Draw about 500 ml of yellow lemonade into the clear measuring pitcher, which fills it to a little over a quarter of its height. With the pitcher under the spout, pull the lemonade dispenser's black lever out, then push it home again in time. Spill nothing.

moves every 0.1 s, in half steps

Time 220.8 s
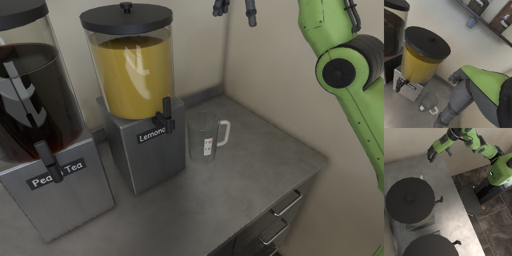C538 R525535400500600500441500581096t515488623i521606624m504606625r487607622e571544351

hold
R500504500e500504500
R500514500e500514500
R500528500e500528500
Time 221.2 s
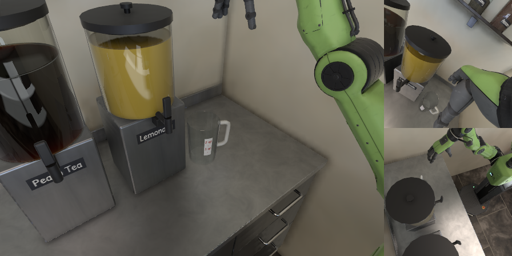C538 R524537400500600500441500581096t515488623i521606624m504606625r487607622e571546351

R500540500e498544504
R500550500e490562514
R500554500e492560513
R500552500e496550505
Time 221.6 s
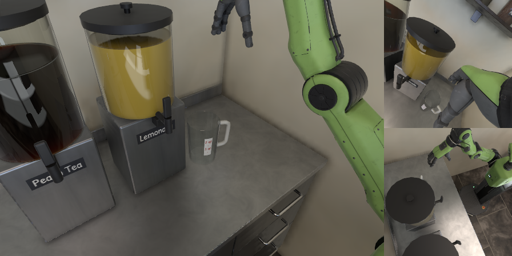C538 R524548400500600500441500581096t515488623i521606624m504606625r487607622e570557353

R502548499e500544500
R502542496e502542499
R501544497e500542500
R500548500e500544500
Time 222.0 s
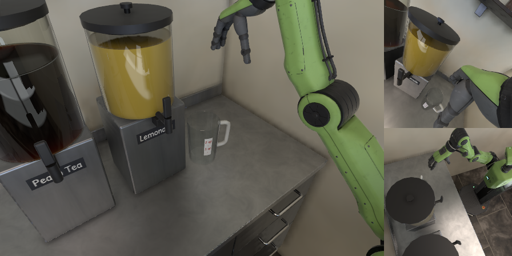C538 R525558400500600500441500581096t515488623i521606624m504606625r487607622e570567353

R500548500e500544500
R500546500e500544500
R501540497e501540497
R501530497e512518482
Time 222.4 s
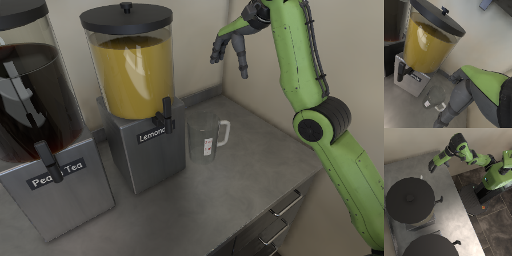C538 R524566400500600500441500581096t515488623i521606624m504606625r487607622e570577353

R500518500e512506485
hold
hold
hold
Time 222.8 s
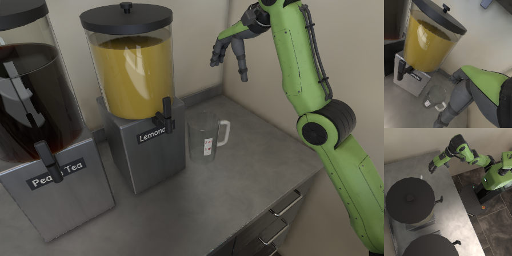C538 R525568400500600500441500581096t515488623i521606624m504606625r487607622e571578351

hold
hold
R497510514498506504500t500507501i500493501m500493500r500493500
R494522530494514509500t500511501i500488501m500488500r500488500
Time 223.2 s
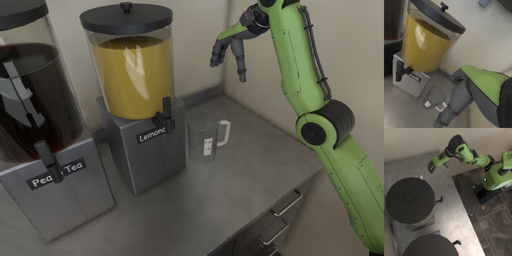C538 R524570402498600499444500583095t515492624i521601625m504603625r488603622e571578352

R493534548491520515500t500512501i500487501m500488500r500488500
R494542557490526518500t500512500i500489500m500488500r500488500
R493550562487532520500t500512500i500489500m500488500r500488500
R493558567487536523500t500513500i500489500m500488500r500488500
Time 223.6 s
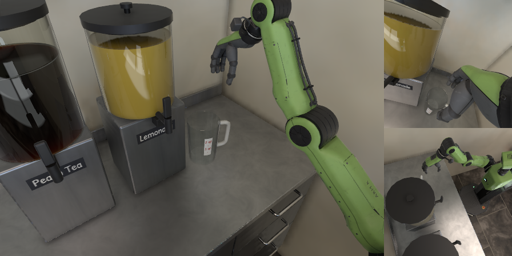C538 R522578412485599493459501591068t515505624i521588626m504589625r488589622e570587360

R498564566486538526500t500513500i500489500m500488500r500488500
R500568565487540528500t500505500i500498500m500499500r500495500
R503572560489540527500t501517498i500491499m500496499r500495500
R506574556489540527500t500502500i500496500m500496500r500497500
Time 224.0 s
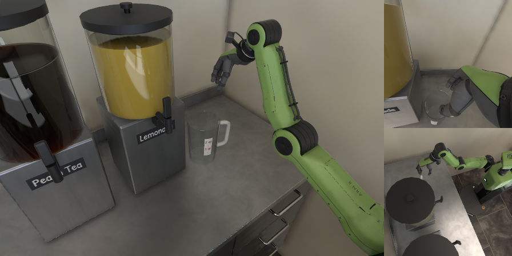C538 R521594427461592492491505599042t515521624i521576625m504580625r488578622e569605370

R510574551490540528500t500504500m500497500
R509576547490540528500t501516496i500488498m500492499
R511576543492538527500t500497500i500501500m500499500
R509572539493536526500m500499500
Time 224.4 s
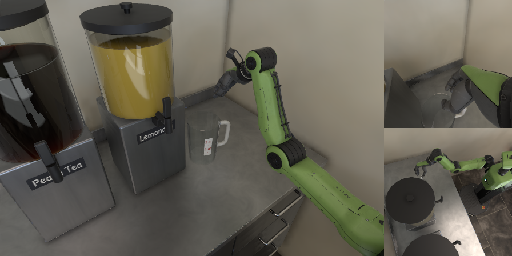C538 R522610438441581500519513597031t516527623i521571625m504574625r488576622e570626377

R510564537494534523500t499488502i500507501
R509558532493528522500
R506550527496524519500
R505544523497522517500
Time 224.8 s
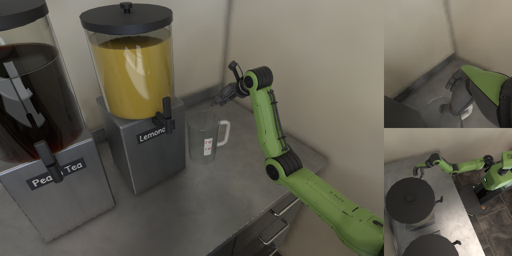C538 R523620444431572510534521592042t515518624i521575625m504575625r488576622e572640378

R504534521497516514500
R504526517498512511500
R501516509499508506500
hold
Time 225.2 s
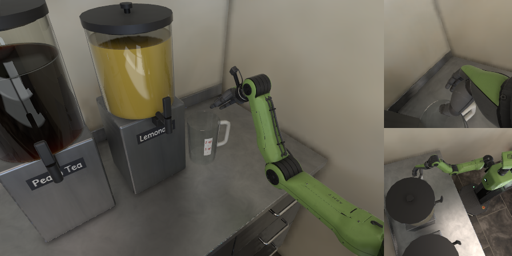C538 R524626448426566515541526587042t515518624i521575625m504575625r488576622e573646378

R500500500500500500500
hold
R500502500
R495514503
R489528505
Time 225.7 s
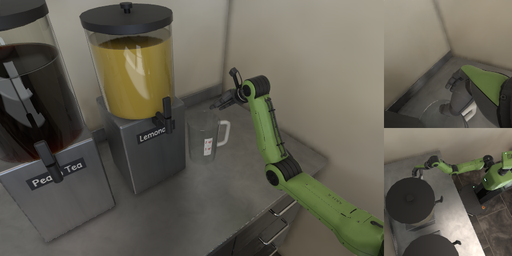C538 R523628449427566515541526587042t515518624i521575625m504575625r488576622e573647378

R484540505500498500500
R483544507
R484544505500498500500
R486538504
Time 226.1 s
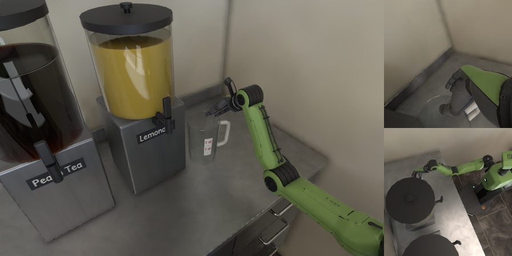C538 R520637450426566514540526588042t515518624i521575625m504575625r488576622e573652377

R489530502
R491524501
hold
hold
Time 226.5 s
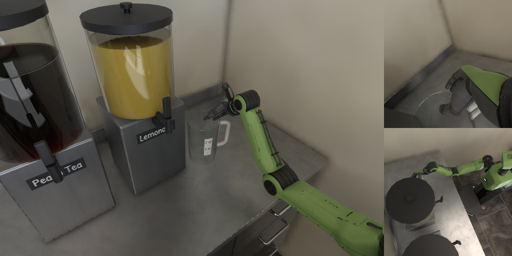C538 R518641450426566514540526588042t515518624i521575625m504575625r488576622e573656376

R500500500
hold
Rt500505500i500496500m500496500r500496500
Rt500506500i500495500r500495500
Ri500495500m500496500r500495500
Rt500505500i500495500m500496500r500495500
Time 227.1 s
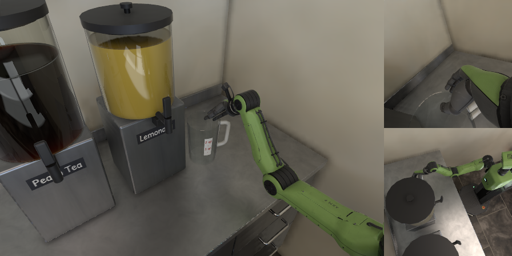C538 R518641450426566514540526588033t515523624i521571625m504571625r488572622e573656376

Rt500504500i500495500m500496500r500495500
Rt500504500i500495500m500496500r500495500
Rt500504500i500495500m500496500r500495500
Rt500504500i500495500m500496500r500495500
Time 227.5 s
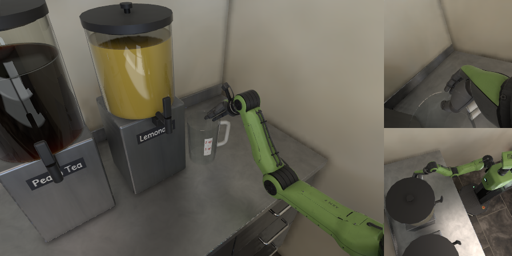C538 R518641450426566514540526588024t515527624i521565625m504567625r488566622e573656376

Rt500504500i500495500m500496500r500495500
Rt500504500i500495500m500496500r500495500
Rt500504500i500494500m500496500r500495500
Rt500505500i500494500m500496500r500494500
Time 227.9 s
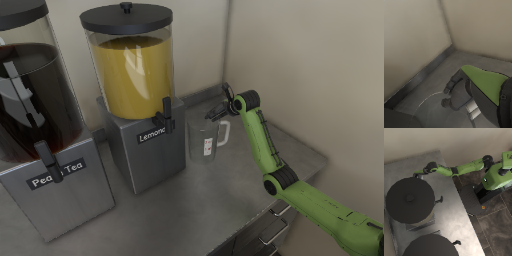C538 R518641450426566514540526588014t515532624i521559626m504562625r488560622e573656376

Rt500505500i500494500m500495500r500499500
Rt500505500i500494500m500495500r500501499
Rt500505500m500495500
Rt499500500m500495500
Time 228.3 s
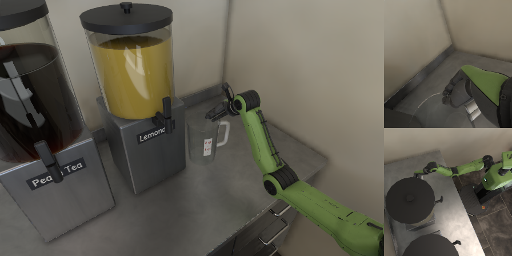C538 R518641450426566514540526588002t515537625i521552626m504556625r487559621e573656376

Rm500495500
Rt501517494i499489496m500496498r500499500
R499498498t504533484i498481491m500493495r500497499
R499490498t507544474i497475486m501490493r501495498
